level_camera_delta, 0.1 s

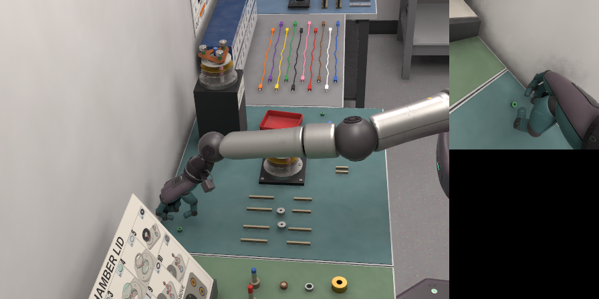R -217 1138 1231, 0 100 0, -99 0 -13, 13, tips 18 27 106, 18 67 108, 7 44 74, -10 40 66, -21 40 59. Base. Camera 1180, -5 60 80, 100 8 0

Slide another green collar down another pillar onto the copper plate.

R496518498500500501499t500500500i500501500m500500500r500499500l500500499 B500500500
